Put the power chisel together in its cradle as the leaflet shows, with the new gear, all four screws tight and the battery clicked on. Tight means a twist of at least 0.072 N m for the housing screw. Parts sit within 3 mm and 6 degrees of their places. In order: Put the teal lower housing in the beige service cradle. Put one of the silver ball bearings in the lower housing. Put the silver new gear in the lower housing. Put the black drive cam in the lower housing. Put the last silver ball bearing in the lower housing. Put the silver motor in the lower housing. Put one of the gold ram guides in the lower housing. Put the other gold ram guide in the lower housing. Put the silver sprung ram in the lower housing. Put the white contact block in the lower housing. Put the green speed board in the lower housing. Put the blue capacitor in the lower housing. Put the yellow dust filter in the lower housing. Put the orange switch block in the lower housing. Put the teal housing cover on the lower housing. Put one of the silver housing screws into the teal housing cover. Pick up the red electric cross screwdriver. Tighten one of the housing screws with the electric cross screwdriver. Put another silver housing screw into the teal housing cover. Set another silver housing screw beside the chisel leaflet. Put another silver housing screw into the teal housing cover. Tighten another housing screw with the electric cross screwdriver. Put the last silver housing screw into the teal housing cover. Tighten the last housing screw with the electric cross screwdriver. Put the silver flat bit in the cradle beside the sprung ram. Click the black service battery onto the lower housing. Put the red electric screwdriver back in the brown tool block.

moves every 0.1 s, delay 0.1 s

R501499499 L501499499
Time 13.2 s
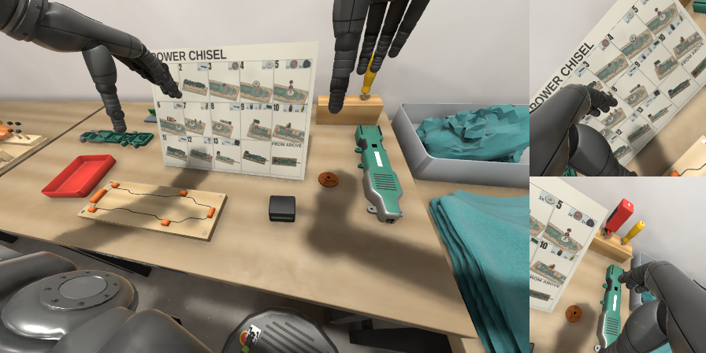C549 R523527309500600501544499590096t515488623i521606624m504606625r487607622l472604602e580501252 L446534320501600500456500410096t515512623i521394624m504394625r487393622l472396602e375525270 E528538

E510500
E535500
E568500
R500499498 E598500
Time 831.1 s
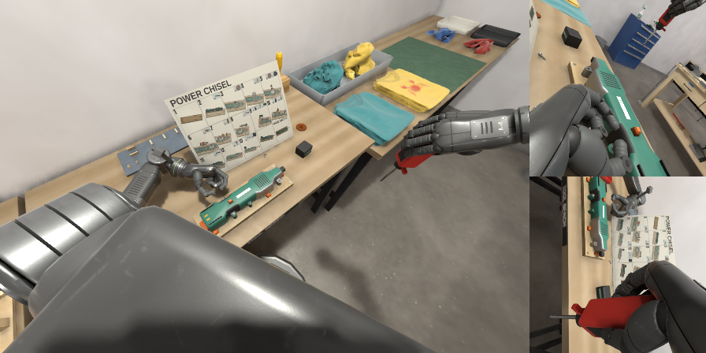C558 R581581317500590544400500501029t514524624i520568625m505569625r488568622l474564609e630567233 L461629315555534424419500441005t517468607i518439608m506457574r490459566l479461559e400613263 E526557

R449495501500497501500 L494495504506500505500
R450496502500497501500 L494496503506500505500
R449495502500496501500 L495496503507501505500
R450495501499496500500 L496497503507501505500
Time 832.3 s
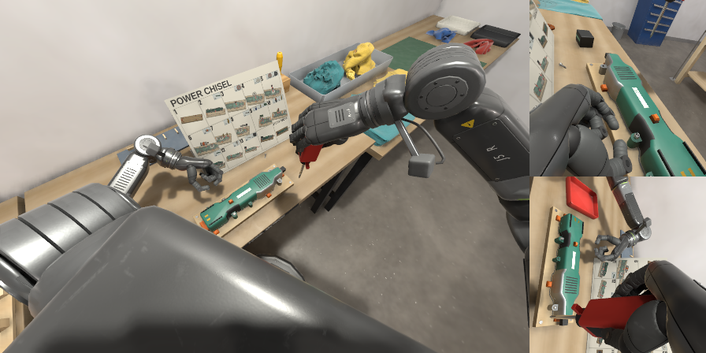C558 R518577319492591542401498486029t514524624i520568625m505569625r488568622l474565609e608565270 L456630319544564438419499442005t517468607i518439608m506457574r490459566l479461559e395608263 E526557

R452496499500497500500 L499502501507500504500
R452497499500497500500 L499503501507500505500
R452498500500496501500 L499502501506500505500
R451499498500495501500 L500501501505500504500
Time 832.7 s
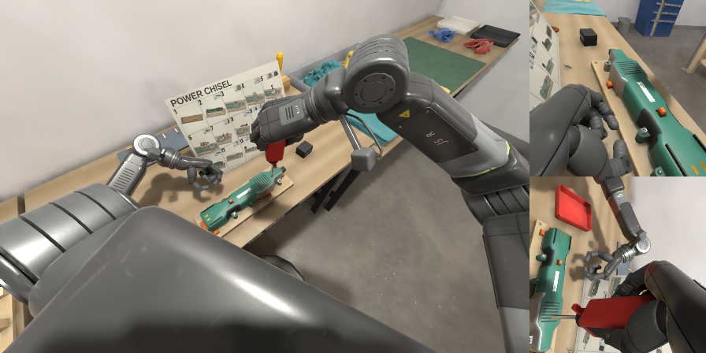C558 R500577319491591541402498482029t514524624i520568625m505569625r488568622l474565609e594563282 L455632320540572443419499442005t517468607i518439608m506457574r490459566l479461559e395607262 E526557

R451501494500494501500 L500500500503500502500
R451504488500492501500e465492517
R454507484500491500500e472479514
R456510483501491500500e474469512
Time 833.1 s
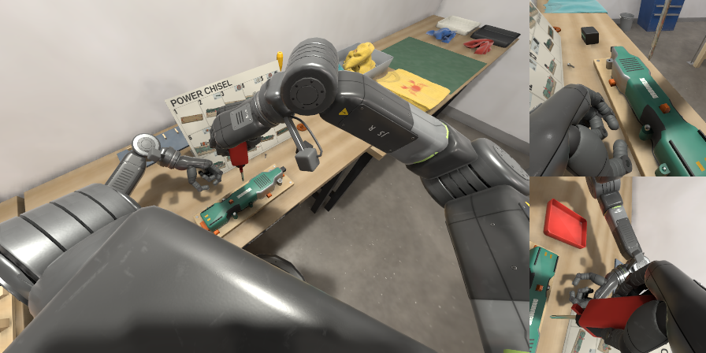C558 R477579313486591539405498470029t514524624i520568625m505569625r488568622l474565609e580558288 L455632320539574445419500442005t517468607i518439608m506457574r490459566l479461559e395607261 E526557

R459513484501492501500e476468509
R473516490500495501500e484477505
R489516496e493486502
R499511499500499501500m500487494r500496499l500501500
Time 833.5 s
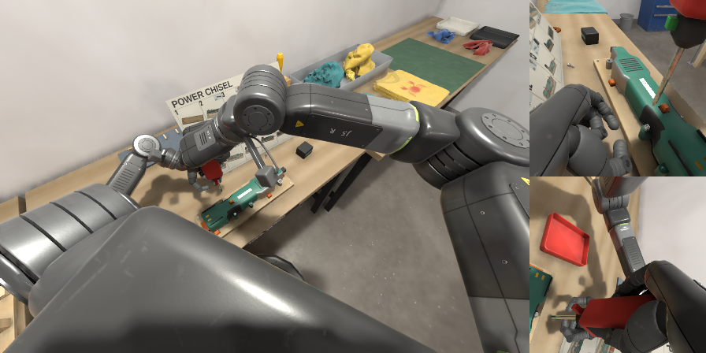C558 R467587310484591538407498464029t514524624i520568625m505569625r488568622l474565609e573548291 L456632320539574445419500442005t517468607i518439608m506457574r490459566l479461559e395607261 E526557

R502503499 L502498500
hold
hold
R501498500m500487495r500497500l499499500
